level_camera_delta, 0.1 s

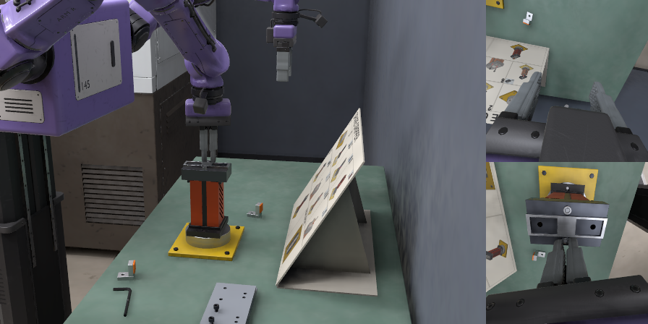R -75 397 1257, 0 100 0, -100 0 -7, 8. L 105 262 1516, 0 100 0, 16 0 99, 72. Base. Camera 593, 0 31 95, 100 0 0

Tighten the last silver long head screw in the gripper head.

R500500500500505500492 L500500500 B500500500
